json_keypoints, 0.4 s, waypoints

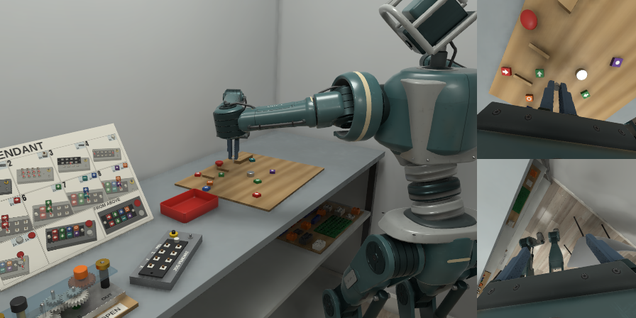R 358 -212 205, 0 0 -100, 0 -100 0, 110. L 436 465 88, 0 0 -100, -38 -93 -1, 11. Base. Camera -919 695 549, 93 -17 -33, -18 -98 0
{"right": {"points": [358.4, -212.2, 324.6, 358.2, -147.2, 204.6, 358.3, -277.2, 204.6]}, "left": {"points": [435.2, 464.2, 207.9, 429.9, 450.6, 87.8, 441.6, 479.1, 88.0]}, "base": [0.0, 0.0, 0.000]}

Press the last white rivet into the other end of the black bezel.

{"right": {"points": [358.2, -212.1, 324.7, 358.1, -147.2, 204.6, 358.2, -277.2, 204.7]}, "left": {"points": [303.5, 527.7, 206.4, 298.9, 518.2, 86.5, 306.6, 537.0, 86.4]}}
